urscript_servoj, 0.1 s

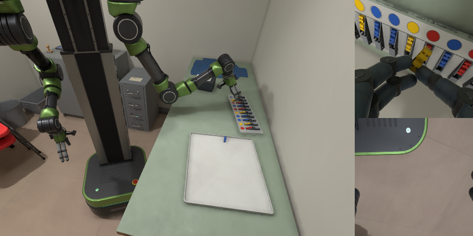R joints -4 -46 121 0 -105 -2, 116 -214 652, 15 3 -99, 98 9 15, 126, tips 0 -75 146, 12 74 147, -12 74 147. L joints 84 22 103 -18 -98 -88, 161 801 919, 43 41 -81, -90 21 -37, 0, tips 0 10 145, 12 -10 147, -12 -3 144. Torso joints 557. Base. Camera 960 204 1476, -76 22 -62, 25 97 3
servoj([-0.0645, -0.8113, 2.1047, 0.0033, -1.8409, -0.0336]) # right
rq_move(0) # right
set_thumb([0.000, -0.075, 0.146]) # right
set_index([0.012, 0.074, 0.147]) # right
set_middle([-0.012, 0.074, 0.147]) # right
servoj([1.4660, 0.3755, 1.7971, -0.3091, -1.7130, -1.5377]) # left
rq_move(255) # left
set_thumb([0.000, 0.010, 0.145]) # left
set_index([0.012, -0.010, 0.147]) # left
set_middle([-0.012, -0.003, 0.144]) # left
set_torso([0.557])
set_base([0.000, 0.000, 0.0000])

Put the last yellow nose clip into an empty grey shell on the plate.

servoj([1.5521, 0.4316, 1.6381, -0.3410, -1.6149, -1.3505]) # left
set_thumb([0.000, 0.006, 0.143]) # left
set_index([0.012, -0.002, 0.144]) # left
set_middle([-0.012, -0.003, 0.145]) # left
set_base([0.000, 0.000, 0.0001])
